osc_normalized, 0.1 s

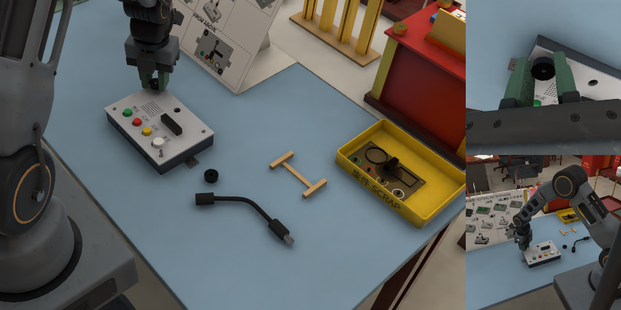R 454 245 59, 1 0 -100, 59 -81 0, 26. Base. Camera 10 -482 787, 45 48 -75, 76 -65 4

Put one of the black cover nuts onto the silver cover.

[0.000, 0.000, 0.000, -0.001, 0.000, -0.337, 1.00, 0.000, 0.000, 0.000]
